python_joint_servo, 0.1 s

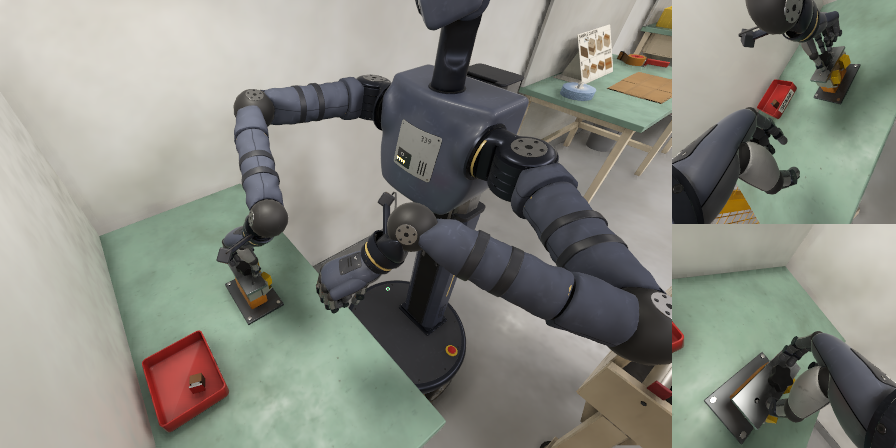R joints 97 12 -109 85 76 -103 142, 563 -93 120, 0 0 -100, 32 -95 0, 55, tips 15 12 124, 24 82 125, 6 82 125, -10 40 66, -21 39 59. L joints 83 62 -75 128 71 -68 36, 466 167 201, 0 0 -100, -84 54 0, 22, tips 15 -21 124, 16 -73 125, 7 -43 74, -10 -40 66, -22 -39 59. Torso joints 726. Base. Camera 688 466 737, -43 -60 -68, -81 59 -1
right.servo_j([1.696, 0.206, -1.901, 1.475, 1.333, -1.797, 2.485])
right.gripper.move(0.055)
right.move_thumb(0.015, 0.012, 0.124)
right.move_index(0.024, 0.082, 0.125)
right.move_middle(0.006, 0.082, 0.125)
right.move_ring(-0.010, 0.040, 0.066)
right.move_little(-0.021, 0.039, 0.059)
left.servo_j([1.443, 1.077, -1.313, 2.233, 1.246, -1.186, 0.621])
left.gripper.move(0.022)
left.move_thumb(0.015, -0.021, 0.124)
left.move_index(0.016, -0.073, 0.125)
left.move_middle(0.007, -0.043, 0.074)
left.move_ring(-0.010, -0.040, 0.066)
left.move_little(-0.022, -0.039, 0.059)
torso.move(0.726)
base.move(0.000, 0.000, 0.000)

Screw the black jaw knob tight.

right.servo_j([1.744, 0.313, -1.937, 1.683, 1.170, -1.615, 2.205])
right.move_middle(0.006, 0.083, 0.125)
right.move_ring(-0.010, 0.040, 0.065)
left.servo_j([1.448, 1.075, -1.311, 2.231, 1.251, -1.190, 0.620])
left.move_middle(0.007, -0.044, 0.073)
left.move_ring(-0.010, -0.041, 0.065)
left.move_little(-0.021, -0.039, 0.058)
torso.move(0.724)
